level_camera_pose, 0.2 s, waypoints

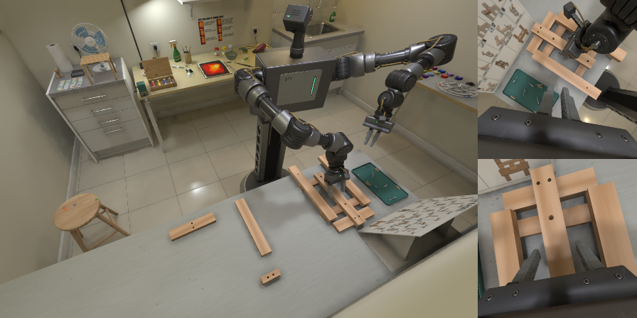R 480 923 633, 17 90 -39, -92 0 -40, 68. L 605 704 760, -18 93 -31, -69 10 72, 15. Base. Camera 975, -1 73 69, 100 2 0
R620731408517590461408500460068 L651676440482593469431510572015 B500500500

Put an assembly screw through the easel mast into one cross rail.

R615724413524590465409509459068 L660687437493598482433509574015 B500500499
